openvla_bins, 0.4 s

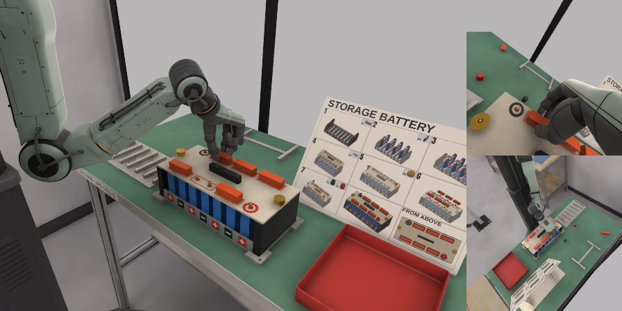R -32 -10 870, -2 86 51, 66 -37 65, 20, tips 19 36 149, 31 75 150, 8 75 150, -13 48 77. Base. Camera 1414, 2 -87 -49

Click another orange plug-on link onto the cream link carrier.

128 126 127 128 128 128 11 128 128 128 128 127 128 128 128 128 128 128 128 128 128 128
